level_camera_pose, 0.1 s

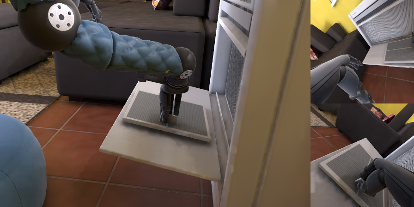R 44 354 720, -3 100 2, 3 -2 100, 2, tips 18 37 123, 24 55 125, 6 55 125, -13 54 121. L -236 137 945, 0 100 0, -79 0 -61, 96, tips 17 13 122, 29 -106 123, 6 -107 125, -18 -107 121. Camera 587, 2 40 92, 100 -4 0
R511588430497600502503498600002t500500500i500500500m500500500r500500500 L441534486500600500421500439096t500500500i500500500m500500500r500500500

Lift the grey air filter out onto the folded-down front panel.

R511589430497600502503498600000t505530485i498481491m500489495r500498499
